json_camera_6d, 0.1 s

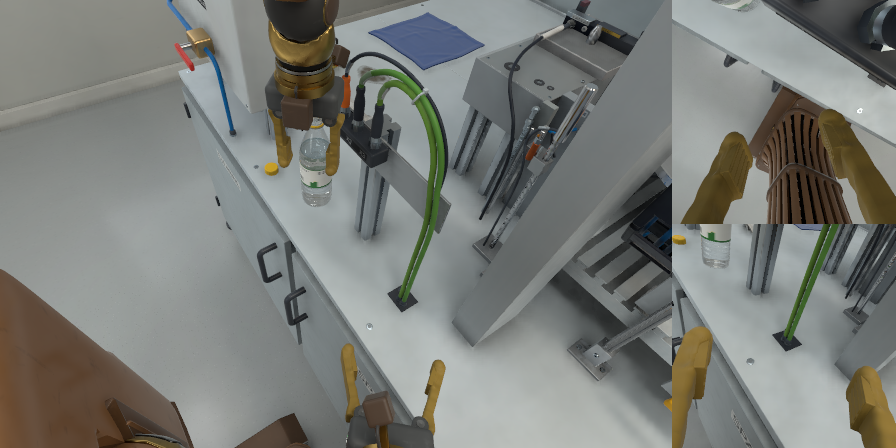R 72 181 494, 15 -53 84, 98 15 -9, 100. L -39 -93 546, -2 61 80, 97 19 -12, 52. Camera 630, 3 -60 -80
{"right": {"position": [0.072, 0.181, 0.494], "rotation": [0.079, -0.836, -0.543, 0.985, 0.150, -0.087], "gripper": 0.100}, "left": {"position": [-0.039, -0.093, 0.546], "rotation": [0.222, -0.773, 0.595, 0.975, 0.189, -0.119], "gripper": 0.052}}

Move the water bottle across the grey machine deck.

{"right": {"position": [0.072, 0.181, 0.494], "rotation": [0.079, -0.837, -0.542, 0.985, 0.150, -0.088], "gripper": 0.100}, "left": {"position": [-0.071, -0.165, 0.563], "rotation": [0.221, -0.774, 0.593, 0.975, 0.193, -0.112], "gripper": 0.052}}
